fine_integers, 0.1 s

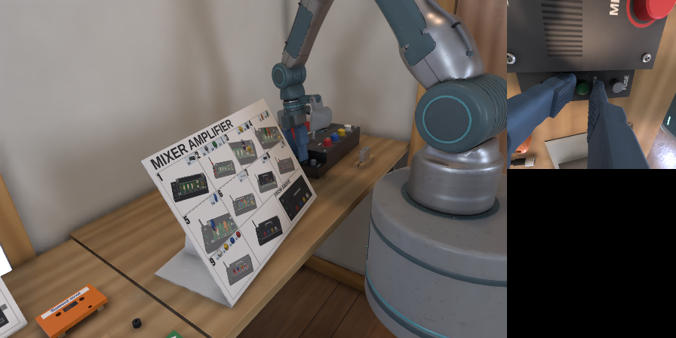R 452 -138 857, -20 4 -98, -95 23 20, 21. Base. Camera -46 691 1282, 58 -69 -43, -78 -62 -7
45221,-13833,85655,18616,-23576,-2392,2139,0,0,0

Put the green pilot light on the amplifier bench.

45237,-13788,84829,18623,-23595,-2364,2139,-3,-1,-3
